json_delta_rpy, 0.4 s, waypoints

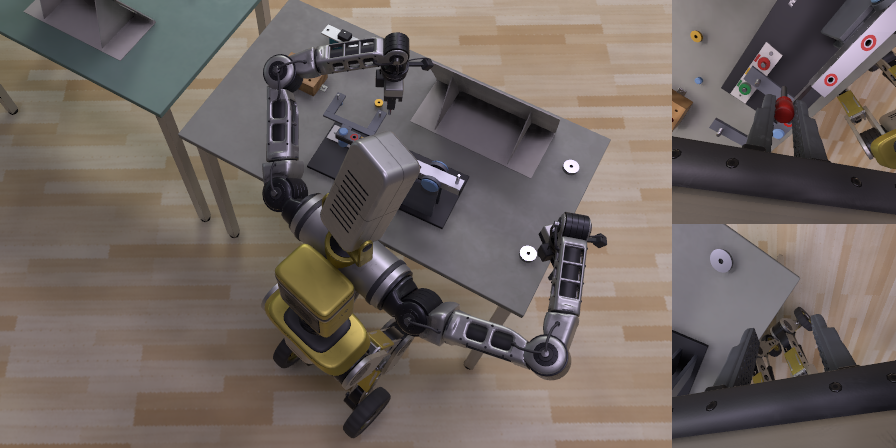R 381 -359 275, 0 0 -100, -50 -87 0, 54. L 439 220 338, 0 0 -100, -74 -67 0, 18. Base. Camera -437 -454 1826, 31 32 -90, 70 -71 -1

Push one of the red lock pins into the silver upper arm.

{"right": {"position": {"x": -0.8, "y": -0.9, "z": 0.2}, "rotation": {"roll": 0.0, "pitch": -0.1, "yaw": 0.0}}, "left": {"position": {"x": 0.1, "y": -0.1, "z": 0.1}, "rotation": {"roll": 0.1, "pitch": 0.0, "yaw": 0.0}, "grip": 0.00}, "base": {"forward": 24.7, "left": 1.4, "turn_left": 8.8}}
